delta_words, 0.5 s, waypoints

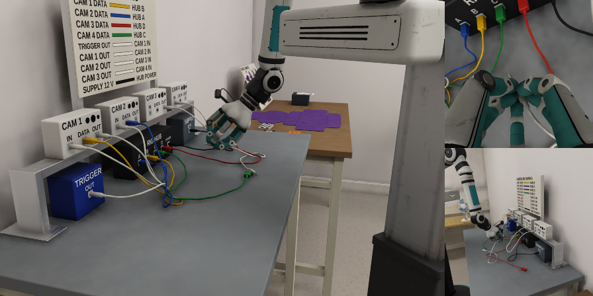R -27 319 1123, -65 76 -6, 75 65 6, 14, tips 0 -15 144, 9 -3 142, 11 10 144, -11 11 144, -9 -3 141. Base. Camera 401, 0 29 96, 100 0 0

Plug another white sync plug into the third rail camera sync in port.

R left 99 up 80 away 11 cw 18 close 13t500504498i497501498m493495496r507495496l502501499 B501500500
